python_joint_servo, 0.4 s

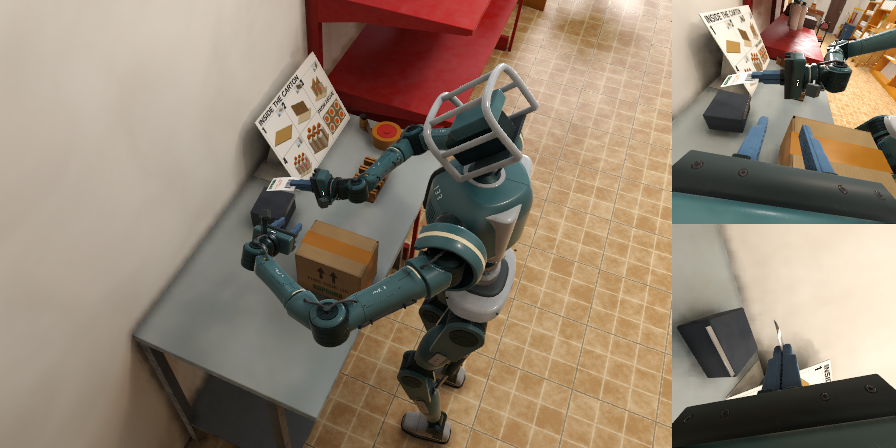R joints 53 23 -77 104 -20 -74 -8, 579 -32 1052, 98 6 -20, 20 1 98, 0. L joints 88 56 -99 86 -24 59 -87, 502 155 1104, -2 -90 -43, -100 2 0, 44. Torso joints 480. Base. Camera -46 1085 2432, 25 -58 -78, -92 -39 -1
right.servo_j([0.923, 0.399, -1.352, 1.814, -0.351, -1.287, -0.145])
right.gripper.move(0.000)
left.servo_j([1.540, 0.974, -1.724, 1.500, -0.413, 1.037, -1.517])
left.gripper.move(0.044)
torso.move(0.480)
base.move(0.000, 0.000, 0.000)

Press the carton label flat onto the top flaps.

right.servo_j([0.955, 0.395, -1.337, 1.944, -0.348, -1.444, -0.193])
